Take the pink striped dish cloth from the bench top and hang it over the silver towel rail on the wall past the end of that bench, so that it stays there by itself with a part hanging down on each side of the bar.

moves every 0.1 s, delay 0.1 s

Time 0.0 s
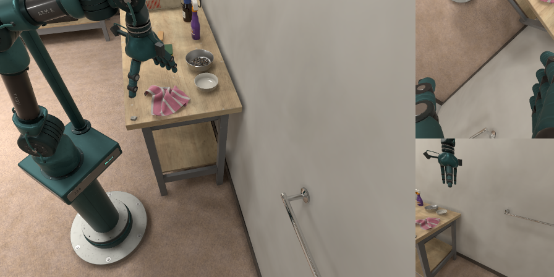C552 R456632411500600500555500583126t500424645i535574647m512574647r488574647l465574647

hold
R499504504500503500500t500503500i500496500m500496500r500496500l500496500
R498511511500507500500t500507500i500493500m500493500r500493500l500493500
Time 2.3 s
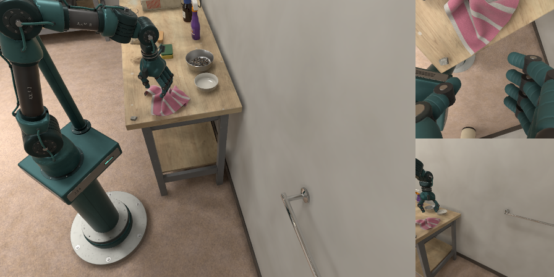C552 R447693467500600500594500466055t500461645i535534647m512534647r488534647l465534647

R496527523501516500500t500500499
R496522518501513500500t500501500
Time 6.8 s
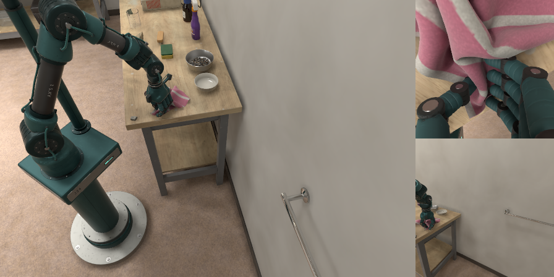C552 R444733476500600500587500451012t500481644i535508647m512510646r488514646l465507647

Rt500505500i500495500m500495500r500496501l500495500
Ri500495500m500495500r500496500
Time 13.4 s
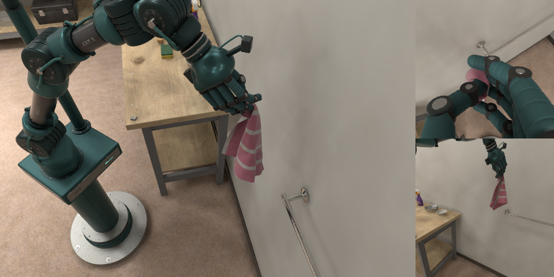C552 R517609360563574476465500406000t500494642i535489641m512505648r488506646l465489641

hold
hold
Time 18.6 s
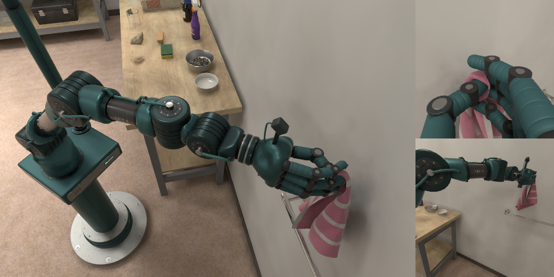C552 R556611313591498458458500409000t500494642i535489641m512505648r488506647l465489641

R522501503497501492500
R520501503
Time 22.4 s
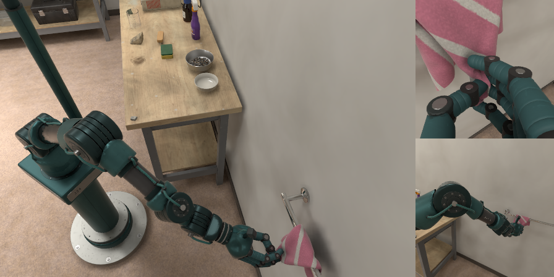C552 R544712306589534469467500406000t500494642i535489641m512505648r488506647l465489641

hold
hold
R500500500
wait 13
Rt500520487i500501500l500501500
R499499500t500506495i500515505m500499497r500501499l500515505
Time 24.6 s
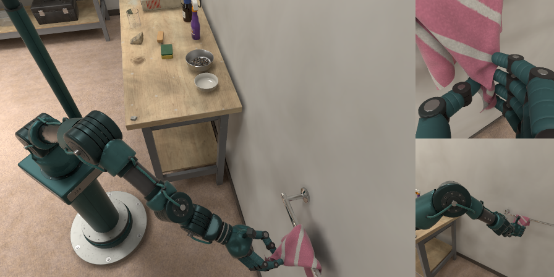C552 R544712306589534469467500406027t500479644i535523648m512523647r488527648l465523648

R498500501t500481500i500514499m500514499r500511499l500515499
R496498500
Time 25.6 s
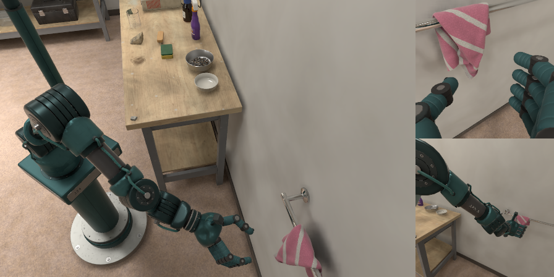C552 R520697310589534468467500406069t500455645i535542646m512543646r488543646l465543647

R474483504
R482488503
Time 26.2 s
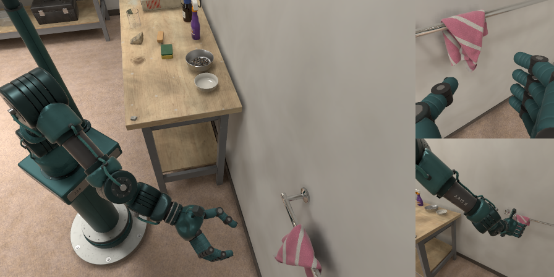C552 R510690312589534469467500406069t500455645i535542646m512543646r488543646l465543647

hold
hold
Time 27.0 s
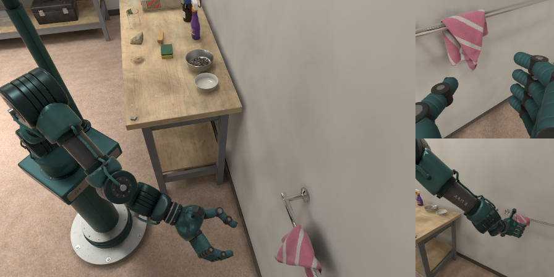C552 R510690312589534469467500406069t500455645i535542646m512543646r488543646l465543647

hold
hold
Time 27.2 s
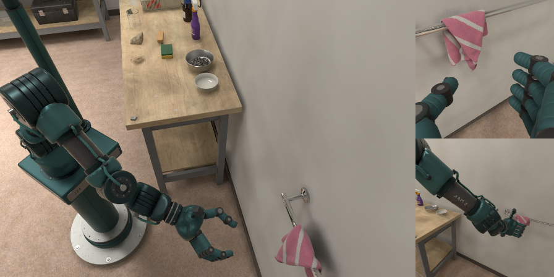C552 R510690312589534469467500406069t500455645i535542646m512543646r488543646l465543647

hold
hold
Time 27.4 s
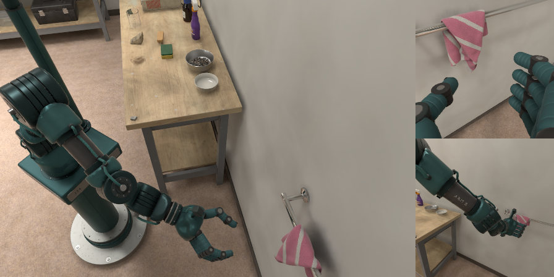C552 R510690312589534469467500406069t500455645i535542646m512543646r488543646l465543647

done
